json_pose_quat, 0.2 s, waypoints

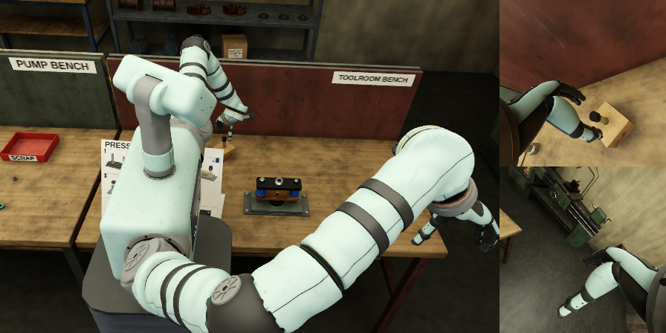R 507 -240 616, 0 0 -100, 100 0 0, 81, tips 13 -10 103, 18 89 104, 3 90 105. L 110 668 121, 0 0 -100, 57 -82 0, 59, tips 12 -4 105, 18 -75 106, 3 -75 106. Base. Camera 176 -603 1083, 3 74 -67, 100 0 4
{"right": {"position": [0.507, -0.240, 0.616], "rotation": [0.000, -0.707, -0.707, -0.001], "gripper": 0.081, "thumb": [0.013, -0.010, 0.103], "index": [0.018, 0.089, 0.104], "middle": [0.003, 0.090, 0.105]}, "left": {"position": [0.110, 0.668, 0.121], "rotation": [0.001, -0.955, -0.298, 0.001], "gripper": 0.059, "thumb": [0.012, -0.004, 0.105], "index": [0.018, -0.075, 0.106], "middle": [0.003, -0.075, 0.106]}, "base": [0.000, 0.000, 0.000]}

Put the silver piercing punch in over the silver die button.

{"left": {"position": [0.110, 0.669, 0.116], "rotation": [0.001, -0.953, -0.302, 0.002], "gripper": 0.038, "thumb": [0.012, -0.014, 0.105], "index": [0.018, -0.064, 0.106], "middle": [0.003, -0.063, 0.106]}}
